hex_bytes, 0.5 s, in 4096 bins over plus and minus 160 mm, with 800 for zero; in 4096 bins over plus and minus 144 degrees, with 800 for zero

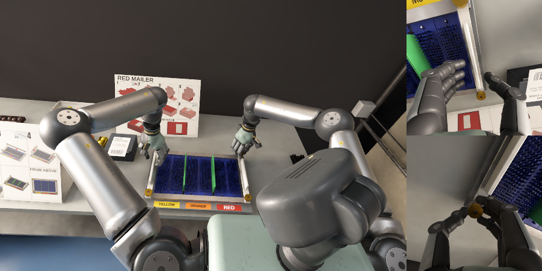R 266 762 716, 1 100 -7, -85 -3 -53, 24, tips 0 -19 145, 23 12 146, 0 22 148, -23 11 145. L -129 720 610, -1 100 -3, -96 0 26, 36, tips 0 28 144, 23 -25 146, 0 -26 147, -23 -26 147. Base. Camera 806, 7 68 73, 99 -11 0

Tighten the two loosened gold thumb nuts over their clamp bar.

800800800800800800EE680080080080080080080080C80A80081581262E87A7FB7FB7FD4FBB59800800800800800800800800800800800800800800800
